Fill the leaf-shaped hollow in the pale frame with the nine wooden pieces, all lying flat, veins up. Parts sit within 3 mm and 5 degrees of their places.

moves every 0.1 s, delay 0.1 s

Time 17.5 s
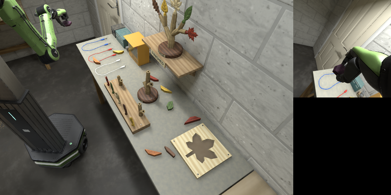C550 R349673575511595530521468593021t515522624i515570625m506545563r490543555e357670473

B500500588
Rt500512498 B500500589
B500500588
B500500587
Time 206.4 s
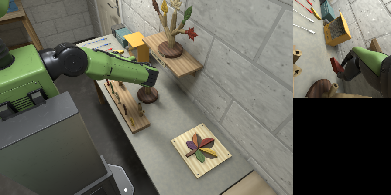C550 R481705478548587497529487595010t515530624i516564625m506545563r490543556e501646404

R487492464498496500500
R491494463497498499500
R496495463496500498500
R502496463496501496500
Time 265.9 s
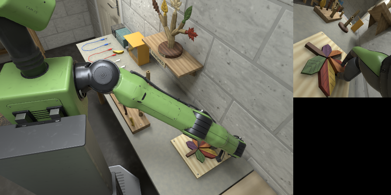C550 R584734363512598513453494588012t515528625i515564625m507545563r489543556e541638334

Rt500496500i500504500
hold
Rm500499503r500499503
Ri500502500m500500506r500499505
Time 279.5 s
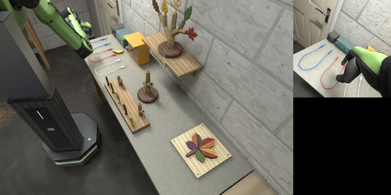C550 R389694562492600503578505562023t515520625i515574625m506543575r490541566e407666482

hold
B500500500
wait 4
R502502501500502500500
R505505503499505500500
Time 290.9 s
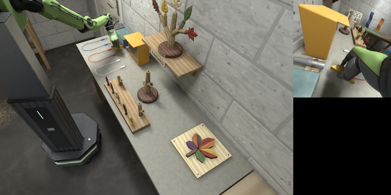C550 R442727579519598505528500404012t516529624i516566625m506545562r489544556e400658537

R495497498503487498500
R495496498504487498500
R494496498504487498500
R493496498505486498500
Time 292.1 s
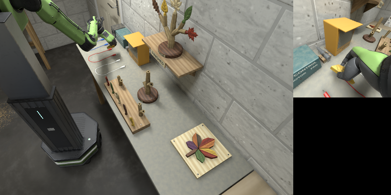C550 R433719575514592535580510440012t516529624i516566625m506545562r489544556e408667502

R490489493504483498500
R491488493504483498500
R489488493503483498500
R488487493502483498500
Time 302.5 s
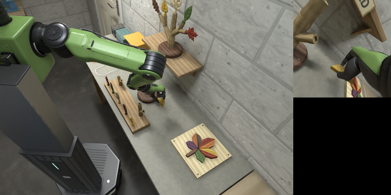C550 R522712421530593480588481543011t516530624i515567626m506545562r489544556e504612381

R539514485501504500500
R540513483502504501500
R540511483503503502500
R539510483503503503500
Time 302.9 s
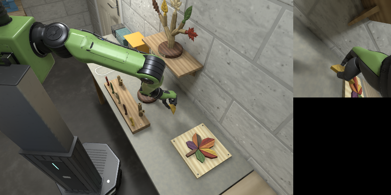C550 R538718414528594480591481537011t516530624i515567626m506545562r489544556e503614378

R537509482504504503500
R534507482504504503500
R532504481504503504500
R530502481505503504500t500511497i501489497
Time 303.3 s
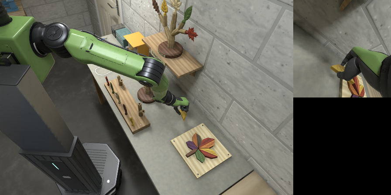C550 R553722406522596484593484532011t516530624i515567626m506545562r489544556e502615375

R529501481505504504500
R526501480506504504500
R524500479506504505500
R522498478507504505500
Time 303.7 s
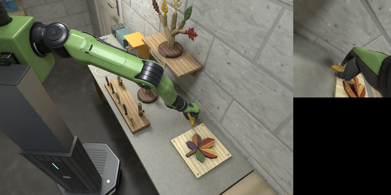C550 R564723398515598491596488525011t515530624i515566625m506545562r489544556e501616373

R521497477507505505500
R518498477507505505500
R514499475508505505500
R511499474508506505500
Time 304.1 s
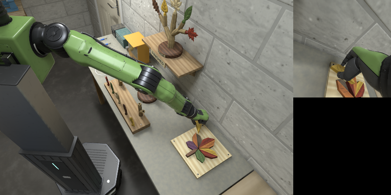C550 R572722388508600501598492518011t515530624i515566625m506545562r489544556e499620370

R508499473509506505500
R504500475508506504500
R501501478507505504500
R499502484506504503500
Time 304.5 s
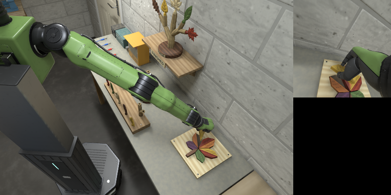C550 R574722378501599512600498509011t515530624i515566625m506545562r489544556e496625367

R498502488505504502500
R499501494
hold
hold
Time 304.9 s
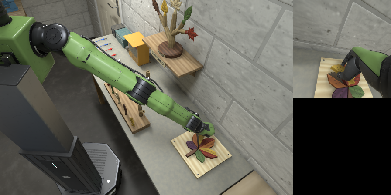C550 R573723374499598518600500505011t515530624i515566625m506545562r489544556e494629365

hold
hold
hold
R499499499
hold
R499499499500500500500
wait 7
R500500501499499500500
R499500502
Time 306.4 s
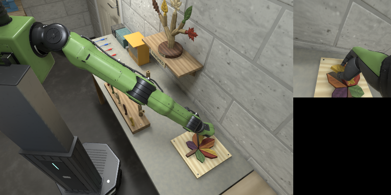C550 R573723373499598518600500505011t515530624i515566625m506545562r489544556e494629365

R499500503498499499500
R499500503497498499500t500510497
R500499503497498499500
R500499503498499499500
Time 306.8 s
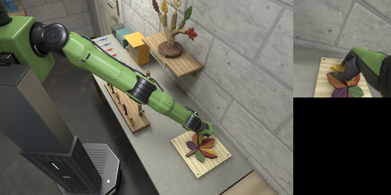C550 R573723374500599515600499507011t515530624i515566625m506545562r489544556e495628365

hold
hold
hold
R499502500
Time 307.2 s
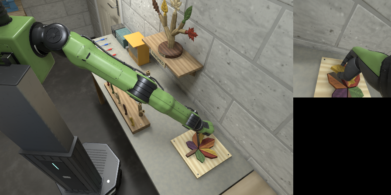C550 R573723375500599513600499508011t515530624i515566625m506545562r489544556e495627366

R499509500e500509500
R499516500e501516500
R501519500e501520500
R501516500e501516501
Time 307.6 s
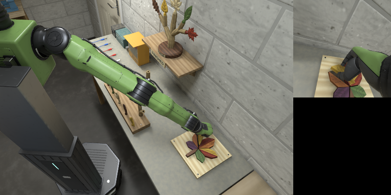C550 R573727375500599513600499508011t515530624i515566625m506545562r489544556e495630365

hold
hold
R499499500
hold
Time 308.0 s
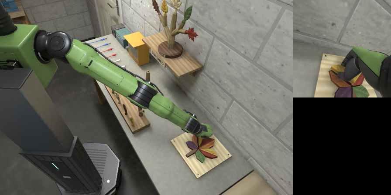C550 R573730375500599513600499508011t515530624i515566625m506545562r489544556e495634365

hold
hold
hold
hold
hold
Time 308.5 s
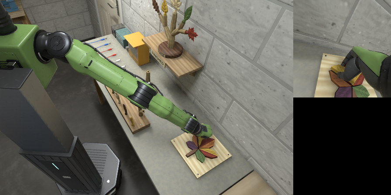C550 R573731375500599513600499508011t515530624i515566625m506545562r489544556e495635365

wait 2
R500500501
R500500501500501500500
R500500501500502500500
hold
R500500500500501500500
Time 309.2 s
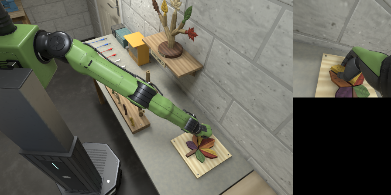C550 R573731375501599514600498507011t515530624i515566625m506545562r489544556e495635365

hold
hold
hold
hold
R500500500
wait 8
R500501500
R500502500e500503500
R500503500
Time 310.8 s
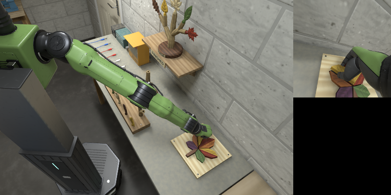C550 R573731375501599514600498506011t515530624i515566625m506545562r489544556e495635365

R501504500e501504500
R500504500
R500504500
R500502500
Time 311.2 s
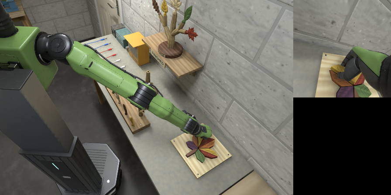C550 R573733375501599514600498506011t515530624i515566625m506545562r489544556e495636365

hold
hold
R499501500
hold
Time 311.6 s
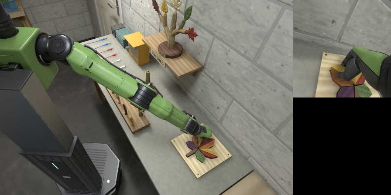C550 R573733375501599514600498506011t515530624i515566625m506545562r489544556e495637365

R500500500
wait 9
R499500500
R499500499
hold
R499501498
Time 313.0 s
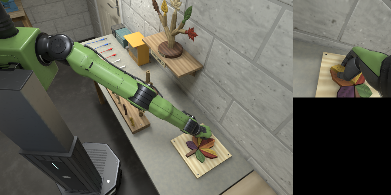C550 R573734375501599514600498506011t515530624i515566625m506545562r489544556e495637365

hold
hold
hold
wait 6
R500500499
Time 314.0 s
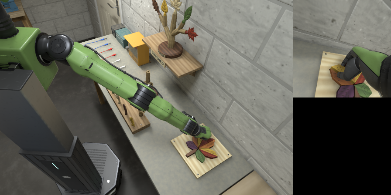C550 R573734374501599514600498506011t515530624i515566625m506545562r489544556e495638365

hold
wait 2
Rt502510497i502489497
hold
hold
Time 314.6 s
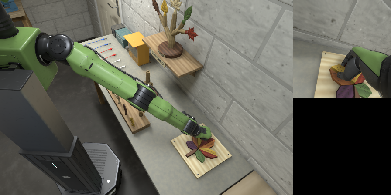C550 R573734374501599514600498506011t515530624i515566625m506545562r489544556e495638365

R500500500
hold
Rt501506499i501494499
Rt500501500i500499500
Rt500499500i500501500
Rt500498500i500503500
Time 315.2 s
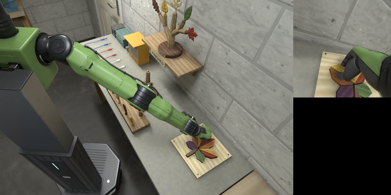C550 R573734374501599514600498506013t515529624i516567626m506545562r489544556e494638365

Rt500497500i500503500
hold
Rt500497500m500499504r500498503
Rm500499506r500497506
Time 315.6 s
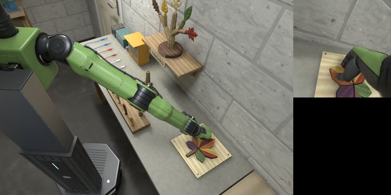C550 R573734374501599514600498506017t515526624i516570626m506545562r489544556e494638365

Rt500498500m500500506r501497506
Rm500500506r500499506
Rm500500502r500500504
Rm500500502r500500503
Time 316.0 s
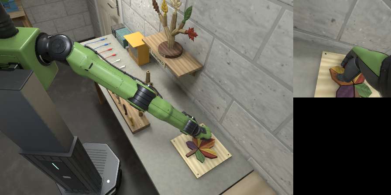C550 R573734374501599514600498506019t515524624i516570626m506544570r490540563e494638365

Rm500500502
Ri499500500r500500501
Rm500500502
Rm500500502
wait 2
Rm500500501
hold
R500499500
R500493500e500493500
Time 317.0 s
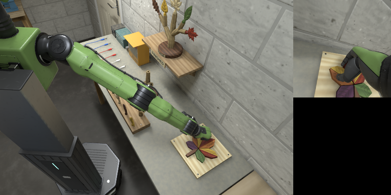C550 R573734374501599514600498506019t515524624i515571626m506544574r490540566e494638365

R500484500e501484500
R499476500e501476500
R498473500e502472500
R498473500e501473500
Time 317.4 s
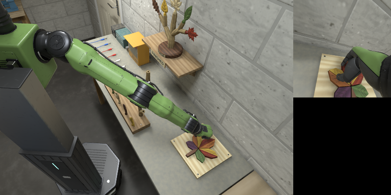C550 R573728374501599513600499506019t515524624i515571626m506544574r490540566e495632365

R499478500e499479500
R499486500e497488499
hold
R500499500
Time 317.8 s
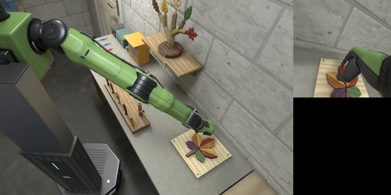C550 R573719374501599513600498506019t515524624i515571626m506544574r490540566e495623365

hold
hold
hold
R498501503499500499500t500493500i500506500
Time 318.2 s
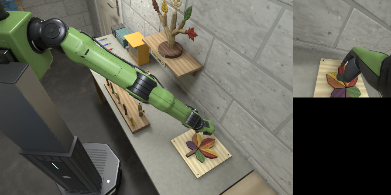C550 R573719374501599514600498506019t515524624i515571626m506544574r490540566e495623365

R495503506498499499500t500485500i500514500
R492505511496497499500t500478500i500521500
R489506515495496498500t500477500i500525499
R485507519494496498500t500478499i500518499
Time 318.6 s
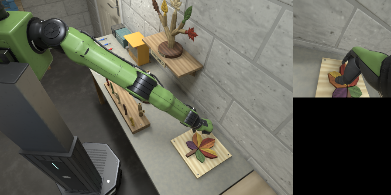C550 R571721376502599510600498507039t515510625i515584626m506544574r490540566e495622365

R482507521493496497500t500485498i500513498
R480505523493496496500
R478504523493496496500
R476503522494496497500
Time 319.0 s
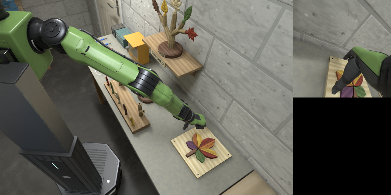C550 R565724385505600501599495513071t515488623i515604624m506544574r490540566e497618366

R475501522494497496500
R474500521495497496500
R473499521495497496500
R473497519496498496500
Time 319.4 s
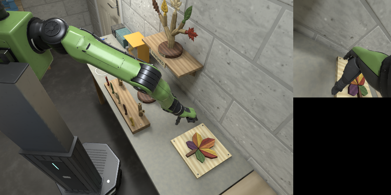C550 R555724394511599492598491519072t515487623i515604624m506544574r490540566e499615368

R473494519496498496500
R471492519497498496500
R470491520497499496500
R472491518498499497500
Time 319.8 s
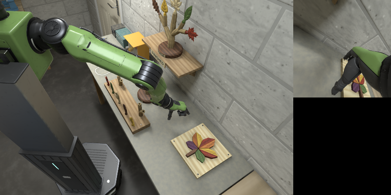C550 R544722403517598487597486522072t515487623i515604624m506544574r490540566e500614370

R476492514499499498500
R481494510499500499500
R487495507500500499500
R493497503
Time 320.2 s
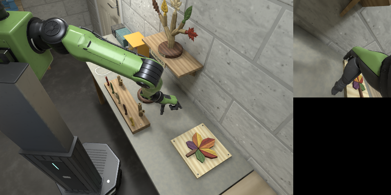C550 R535719409521597485596483523072t515487623i515604624m506544574r490540566e500613371

R497499501
hold
hold
hold
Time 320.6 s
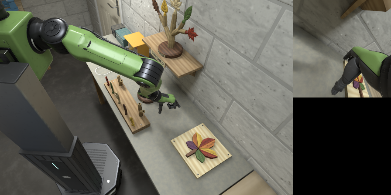C550 R533718410521597485596482523072t515487623i515604624m506544574r490540566e501613372

hold
hold
R500500500
hold
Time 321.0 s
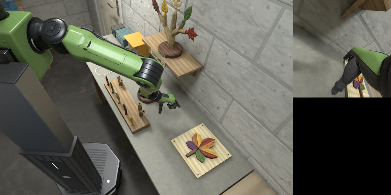C550 R533718410521597485596482523072t515487623i515604624m506544574r490540566e500613372

hold
hold
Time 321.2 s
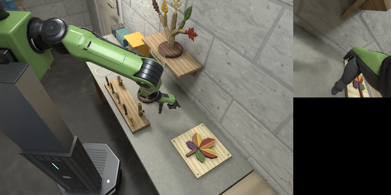C550 R533718410521597485596483523072t515487623i515604624m506544574r490540566e500613372

hold
hold
hold
hold
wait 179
done
